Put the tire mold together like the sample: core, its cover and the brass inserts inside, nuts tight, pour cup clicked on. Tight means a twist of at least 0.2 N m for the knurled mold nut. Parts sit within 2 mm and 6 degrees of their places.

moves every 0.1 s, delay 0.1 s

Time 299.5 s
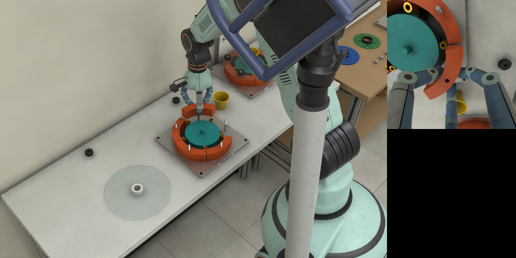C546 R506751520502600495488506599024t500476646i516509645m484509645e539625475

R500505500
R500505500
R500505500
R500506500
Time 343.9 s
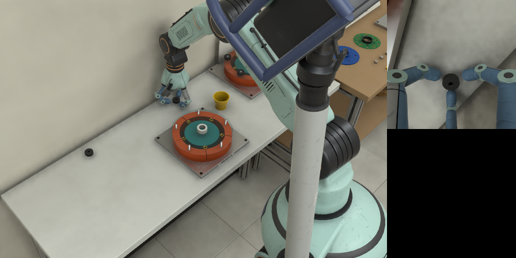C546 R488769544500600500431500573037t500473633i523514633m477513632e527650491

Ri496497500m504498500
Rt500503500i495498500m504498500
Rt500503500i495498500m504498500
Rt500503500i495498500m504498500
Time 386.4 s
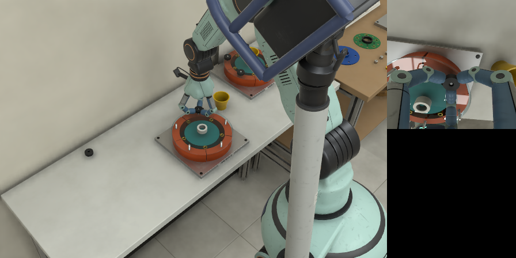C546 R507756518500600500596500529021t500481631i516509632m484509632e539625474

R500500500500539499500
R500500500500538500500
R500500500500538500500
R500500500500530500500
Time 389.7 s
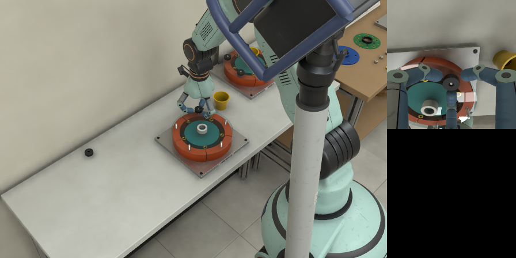C546 R507756518500600500598500522033t500476632i522512633m479512632e538625474

R500500500500469500500
R500500500500469500500
R500500500499469500500
R501500500499470500500
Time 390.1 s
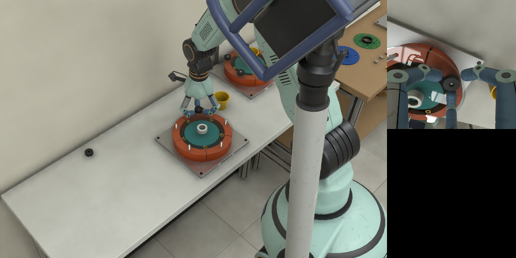C546 R507756518501600500577500563033t500476632i522512633m479512632e538625474

R500500500500469500500
R500500500500469500500
R500500500500470500500
R500500500500470500500
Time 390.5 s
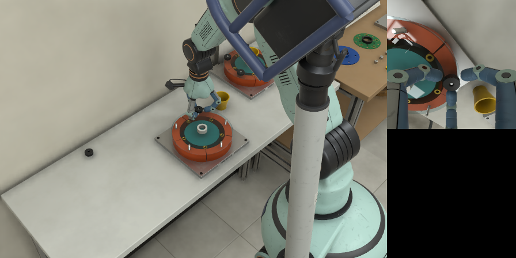C546 R507756518501600500541500591033t500476632i522512633m479512632e538625474

R500500500500469500500
R500500500500469500500
R500500500500470500500
R500500500500469500500
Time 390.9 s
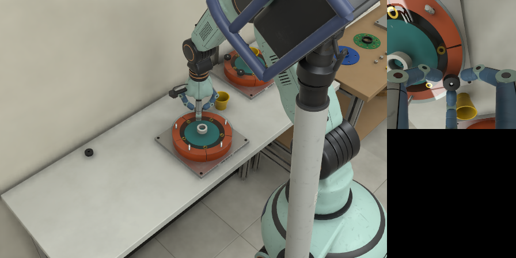C546 R507756518501600500496500600033t500476632i522512633m479512632e538625474

R500500500500469500500
R500500500499470500500
R500500500499470500500
R500500500500469500500
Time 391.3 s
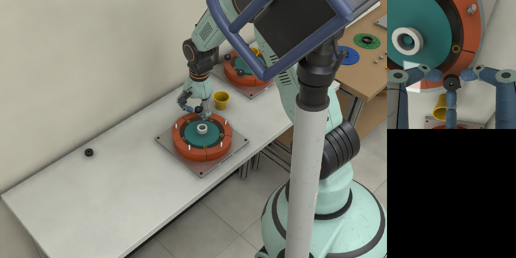C546 R507756518501600500456500590033t500476632i522512633m479512632e538625474

R500500500500469500500
R500500500500470500500
R500500500500476500500
R500500500500489500500
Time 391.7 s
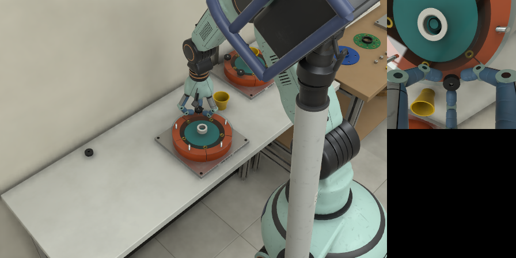C546 R507756518501600500417500556033t500476632i522512633m479512632e538625474

hold
R500500500500500500500
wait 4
Rt500505500i495498499m504498500
hold
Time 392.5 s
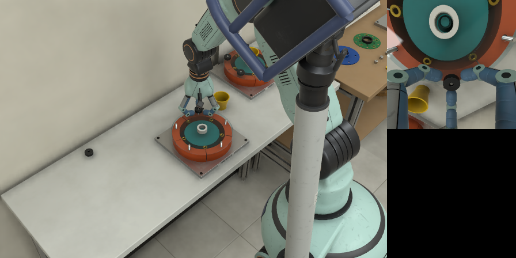C546 R507756518500600500412500548033t500476632i522512633m479512632e538625474

Ri495498500
Rt500503500i496498500m504498500
Rt500503500i496498500m504498500
Rt500498500i501500500m501499500
Rt500500499i498498498m502499498
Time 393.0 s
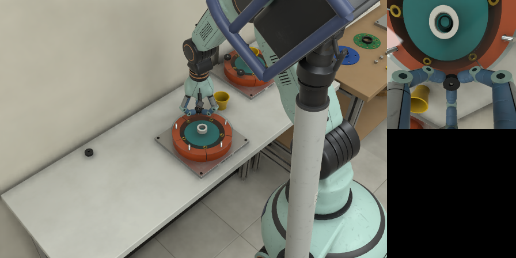C546 R507756518500600500412500548023t500480633i517510633m483510633e538625474

Rt500502497i495497496m505497496
Rt500503498
Ri496498498m503498498
Ri495497498m504498498
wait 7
Ri495497497
Rt500503499
hold
Rm505497497
hold
Rt500503498
hold
hold
R501500500500509500500
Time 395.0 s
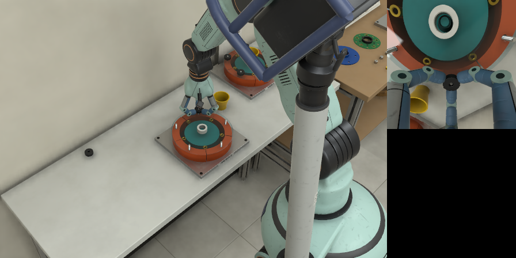C546 R507756518500600500412500548021t500481632i516509632m484509632e538625474

R500500500500525500500
R500500500500536500500
R500500500500539500500i493497496
R500500500500540500500m506496496
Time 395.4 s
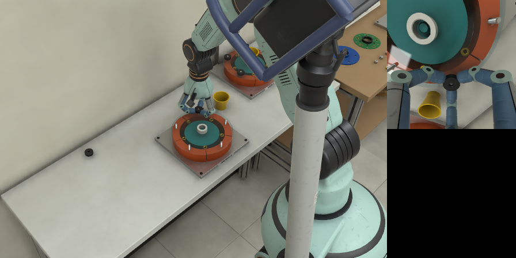C546 R507756518501600500437500578021t500481632i516509632m484510632e538625474

R501500500500539500500
R501500500500540500500
R500500500500540500500
R500499500500540500500
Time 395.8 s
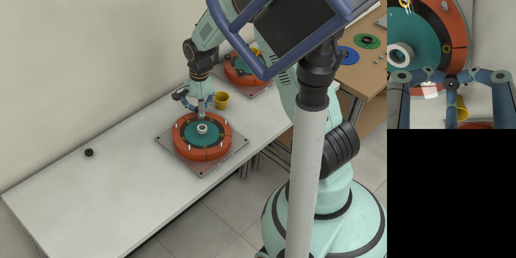C546 R507756518501600499492501600021t500481632i516509632m484509631e538625474

R500499500501539500500
R500500500501539500500
R500500500500540500500
R501500500500540500500
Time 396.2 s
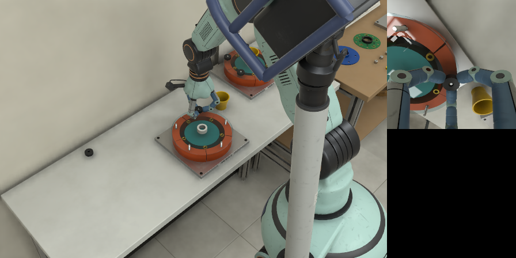C546 R507756518500600500549500587021t500481632i516509632m484509631e538625474

R501500500500540500500
R500499499500540500500
R500500500500540500500
R500500500500539500500
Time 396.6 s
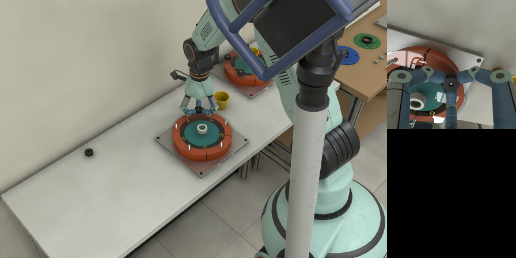C546 R507756518500600499586500551021t500481632i516509632m484509631e538625474

R500499500500539500500
R500500500500540500500
R500500500500540500500
R500499499500540500500
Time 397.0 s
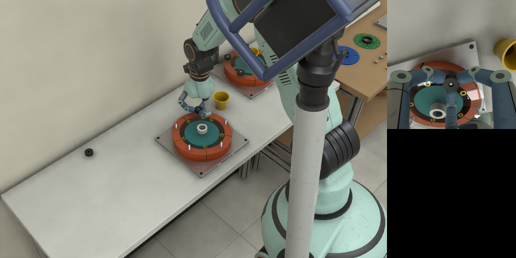C546 R507756518500600499599500486021t500481632i516509632m484509631e538625475

R500499500500531499500
R500500500500515499500
Ri495498497m504497498
Rt500502499i496498498m503498499
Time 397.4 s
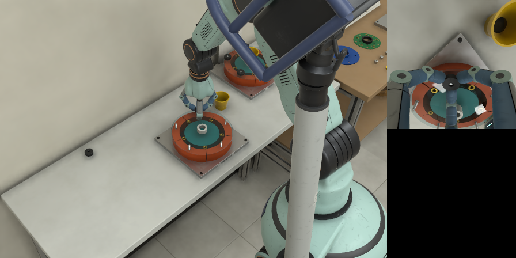C546 R507756518500600499588499452021t500481632i516509632m484509631e538625474

Rm503498498
R500500500500500500500t500501499i498499499m502499499
Rt500501500i499500500m501500500
Rt500498500i502501500m499501500
Rt500496500i503502500m497502500
Rt500496500i503502500m497502500
hold
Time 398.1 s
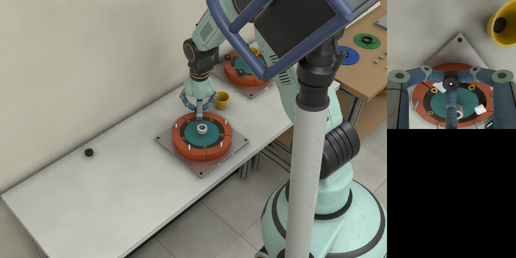C546 R507756518500600499588499452025t500478632i518510632m483510632e538625474

Ri502502500m498501500
Ri502501500m498501500
Ri502501500
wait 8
R500500500500493500500
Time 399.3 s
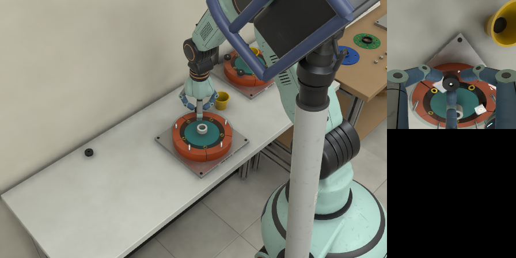C546 R507756518500600499588499452033t500476632i521512633m479512632e538625474

R500500500500481500500
R500500500500472500500
R500500500500469500500
R500500500500469500500
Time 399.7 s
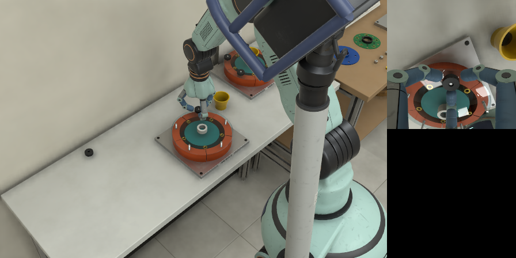C546 R507756518501600500598499481033t500476632i521512633m479512632e538625474

R500500500500470500500
R500500500500469500500
R499500500500469500500
R499500500500470500500
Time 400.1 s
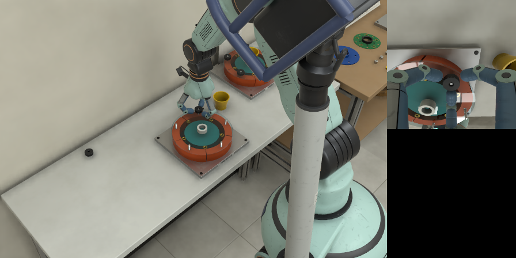C546 R507756518501600500596499528033t500476632i521512633m479512632e538625474

R500500500500470500500
R501500500500470500500
R501500500500469500500
R500500500499469500500
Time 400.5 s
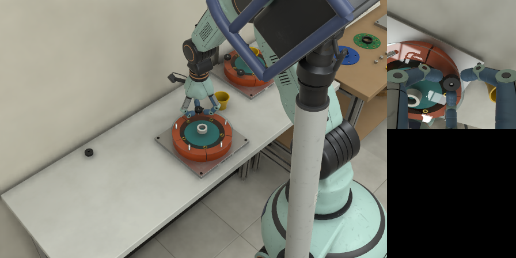C546 R507756518501600500574499567033t500476632i521512633m479512632e538625474

R500500500499469500500
R500500501500470500500
R500500500500470500500
R500500500500469500500
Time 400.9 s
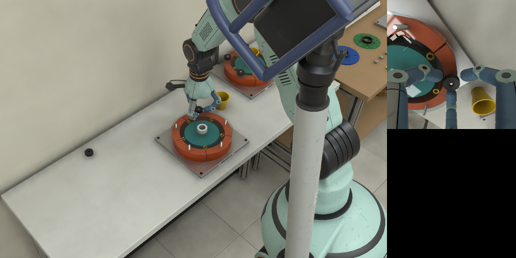C546 R507756518501600500536500593033t500476632i521512633m479512632e538625474

R500500500500469500500
R500500500500470500500
R500500500500469500500
R499500500500469500500
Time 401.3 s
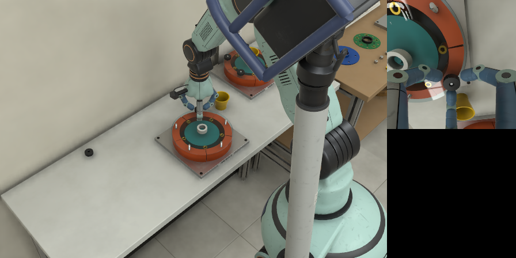C546 R507756518501600500490500600033t500476632i521512633m479512632e538625474

R500500500500470500500
R500500500500469500500
R500500500499469500500
R500500500499469500500
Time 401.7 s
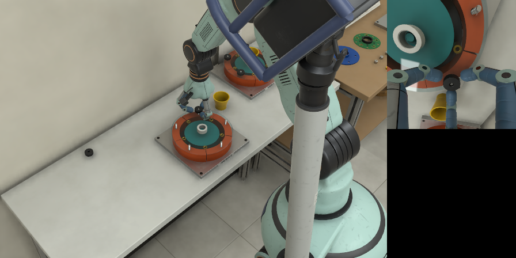C546 R507756518500600500446500584033t500476632i521512633m479512632e538625474

R500500500500470500500
R500500500500470500500
R500500499500476500500
R501500500500488500500
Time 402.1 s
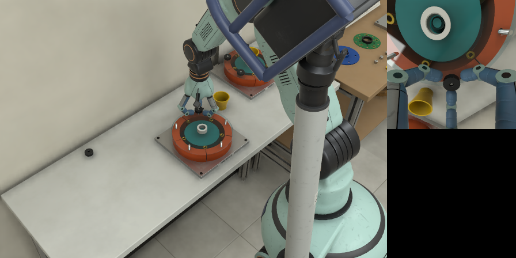C546 R507756518500600500415500553033t500476632i521512633m479512632e538625474

hold
R500500500
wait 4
Rt500505500i496498500m504498500
hold
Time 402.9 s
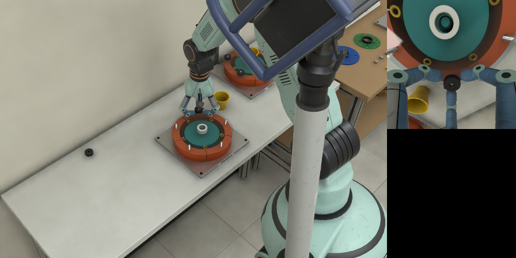C546 R507756518500600500412500548033t500476632i521512633m479512632e538625474

Ri496498500m504498500
Rt500503501i496498500m504498500
Ri496498500m504498500
Rt500503500i499500500m499500500
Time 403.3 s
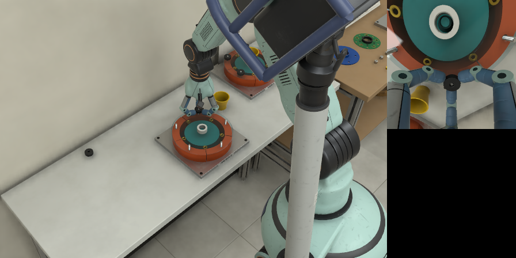C546 R507756518500600500412500548022t500481633i517510633m483510633e538625474

Rt500500499i497499498m502499498
Rt500502497i495497496m505497496
Rt500503497i492495495m508495495
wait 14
R500500500500509500500
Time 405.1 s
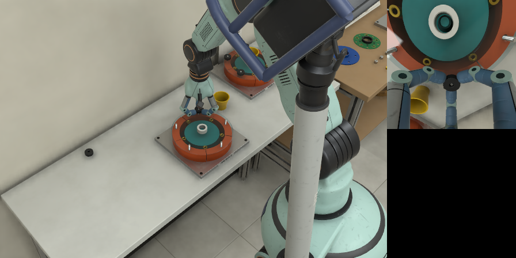C546 R507756518500600500412500548021t500482632i516509632m484509632e538625474

R500500500500525500500
R500499500500535500500
R500499500500539500500
R500500500500540500500
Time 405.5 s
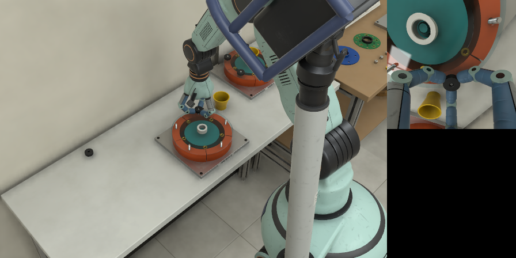C546 R507756518500600500437500578021t500482632i516508632m484509632e538625474

R500500500501539500500
R500499500501540500500
R500499500500540500500
R500500500500540500500
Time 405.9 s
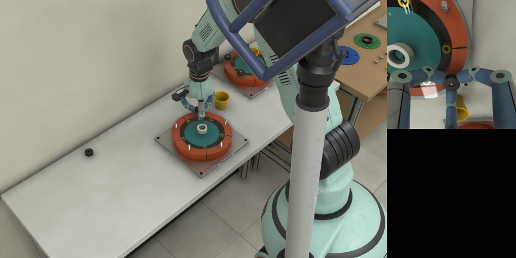C546 R507756518501600500492500600021t500481632i516508632m484509632e538625474

R500500500500540500500
R500500500500539500500
R500500500500540500500
R500499500500540500500
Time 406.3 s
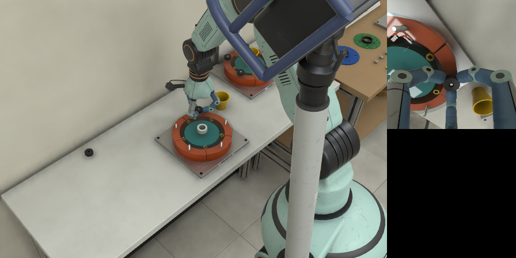C546 R507756518501600500549500587021t500481632i516508632m484509632e538625474

R500499500500539500500
R500500500501540500500
R500500500501540500500
R500499500500540500500
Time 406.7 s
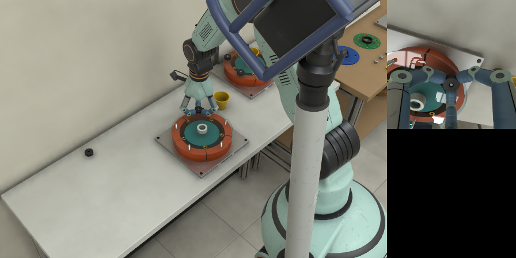C546 R507756518500600500590500544021t500481632i516508632m484509632e538625474

R500500500500540500500
R500500500500540500500
R500499500500540500500
R500500500500540500500
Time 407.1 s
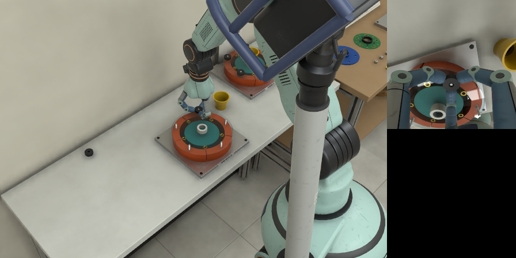C546 R507756518500600500599500486021t500481632i516508632m484509632e538625474

R500500500500531500500
R500499500500515500500
hold
hold
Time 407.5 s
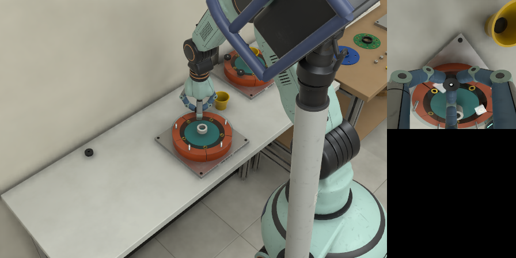C546 R507756518500600500588500452021t500481632i516508632m484509632e538625474

R500500500500500500500t500503498i495498497m505497497
Rt500501499i498499499m502499499
Rt500499500i501500500m499501500
Rt500497500i503502500m497502500
Rt500495500i504502500m496502500
Rt500496500
Ri503502500m498501500
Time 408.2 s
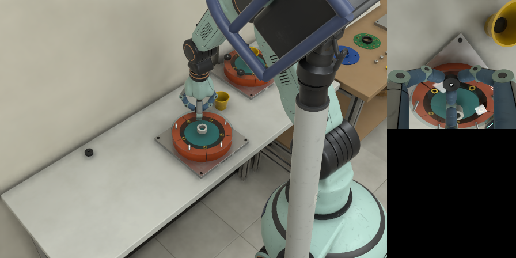C546 R507756518500600500588500452027t500478632i519510632m481510632e538625474

Rm499501500
Ri501502500
hold
hold
Rt500500501
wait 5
R500500500500493500500
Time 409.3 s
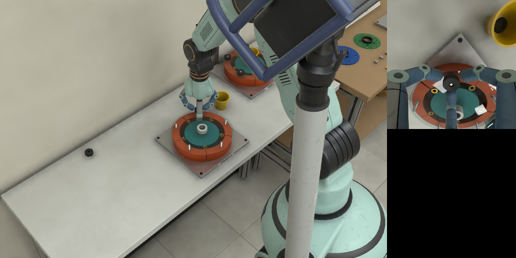C546 R507756518500600500588500452033t500476633i522512632m479512632e538625474

R500500500500481500500
R500500500500472500500
R500500500500470500500
R500500500500469500500
